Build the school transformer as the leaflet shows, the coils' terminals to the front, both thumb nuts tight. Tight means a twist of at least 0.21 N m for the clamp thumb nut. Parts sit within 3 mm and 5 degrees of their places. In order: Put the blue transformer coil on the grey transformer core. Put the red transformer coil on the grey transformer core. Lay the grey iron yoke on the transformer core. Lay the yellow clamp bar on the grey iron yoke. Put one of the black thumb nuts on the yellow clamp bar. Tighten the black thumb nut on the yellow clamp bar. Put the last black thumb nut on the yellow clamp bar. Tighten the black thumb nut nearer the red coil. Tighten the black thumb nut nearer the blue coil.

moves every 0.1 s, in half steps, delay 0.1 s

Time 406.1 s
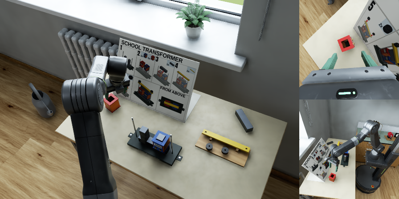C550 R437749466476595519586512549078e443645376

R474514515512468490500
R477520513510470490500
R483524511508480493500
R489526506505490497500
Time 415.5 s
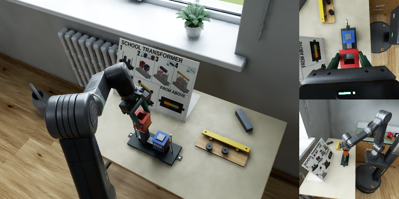C550 R475730414526595485449500414058e446626345

R500532498
R498524498
R498516498
R499512496
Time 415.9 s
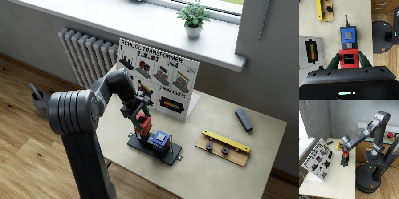C550 R475737414526595485449500414058e446628349

R501516496
R500522498
R500536498
R500546498
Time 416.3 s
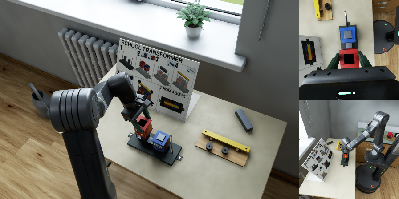C550 R475743414526595485449500414058e446630353

R500548498
R498544498
R498530498
R500518498
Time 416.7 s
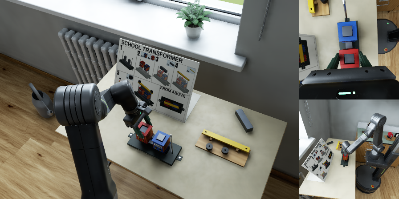C550 R475754414526595485449500414058e446633359

R501506496
hold
hold
hold
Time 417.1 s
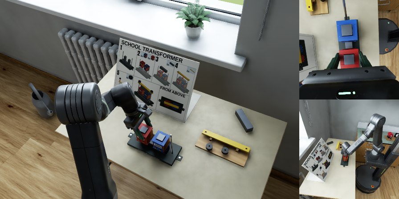C550 R475755414526595485449500414058e446633360

R500498498500502500514
R500498498500502500507
hold
hold
R498488500
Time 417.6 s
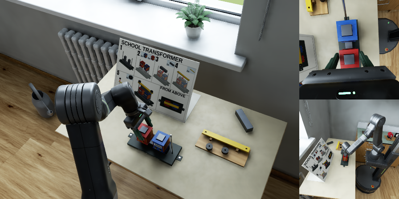C550 R475755414526595484448500414065e446633360

R497468503
R509454504500496500485
R532452505500488500500
R551460509500480498500
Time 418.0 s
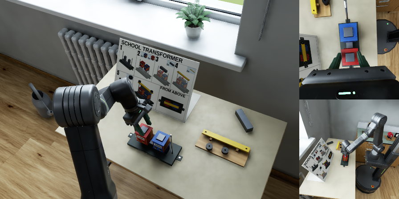C550 R476748415527595485451500413050e446632357

R562478507503470497500
R565488504503464497500
R567492502503464497500
R567494504503462497500
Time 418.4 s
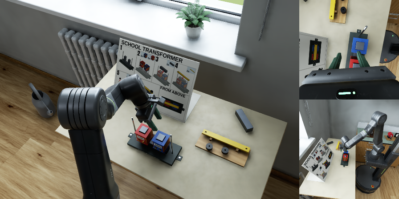C550 R491743417531595494475502403050e452629352

R566496506503462497500
R567498504503464497500
R567500504503464495500
R565502504505462495500
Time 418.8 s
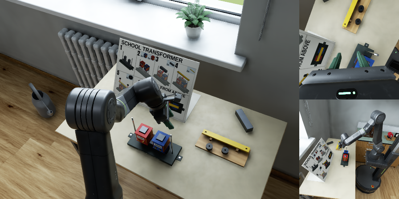C550 R504743418534594504501504400050e456629351

R562506505505462497500
R564508506503464497500
R564510506503464497500
R563510504503464497500
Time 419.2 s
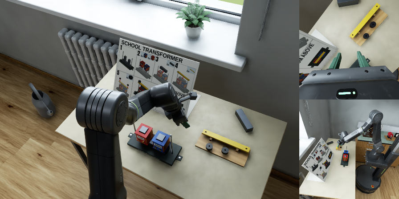C550 R519745420533593516529506405050e462630351

R563510504503464495500
R562510505503462495500
R562510505503462497500
R561510503503464497500
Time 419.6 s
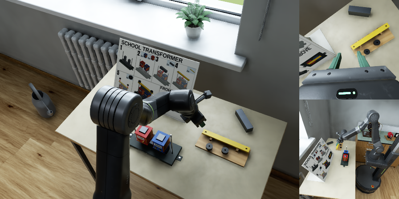C550 R535748421528592528558507419050e473633353

R560510505503462497500
R560510505503462497500
R561510503503462495500
R561510503503462495500
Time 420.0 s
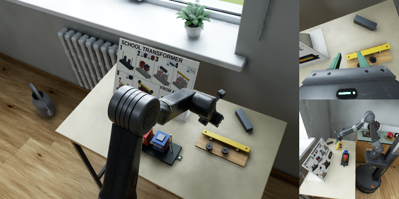C550 R547750422522590537576507436050e480636354

R561510503503462497500
R561510503503462497500
R559510503503464497500
R558510505503464497500
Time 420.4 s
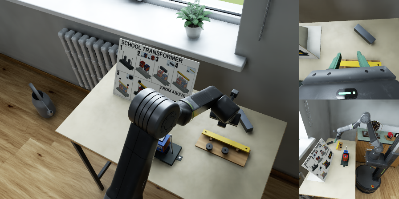C550 R562753423512589544593506463050e495643355

R559510503503462497500
R561510503503462497500
R559510503503462497500
R557512502503462495500
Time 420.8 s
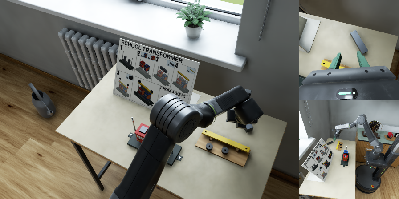C550 R576756424501588548600504492050e507653357

R556512504503464495500
R548516506503466497500
R535524510503468497500
R519528514503474497500
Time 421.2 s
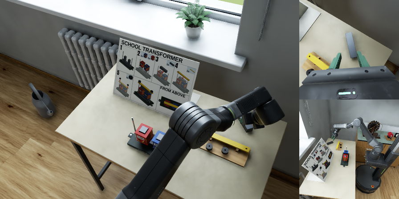C550 R586759425491587548599501516050e516662358

R507530516502484498500
R499522512
R497508505500498500500
R496498501
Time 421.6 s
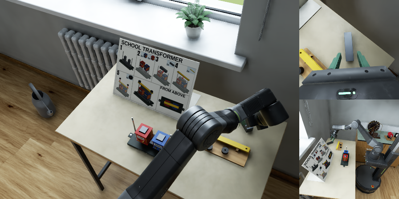C550 R588765428487587548597500526050e521671361

hold
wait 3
R496498501
hold
R496498501
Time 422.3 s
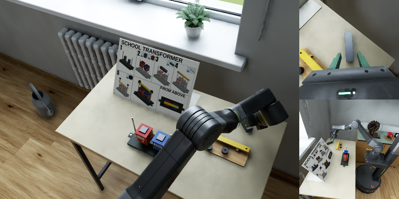C550 R587765428487587548597500526050e521671361

hold
hold
R495512513
R492526527500502500500
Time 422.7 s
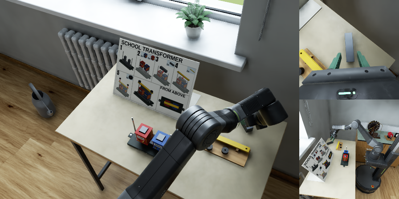C550 R587765429487587548597500526050e521671361

R491530531
R495524523500502498500
R494522517
R495520515
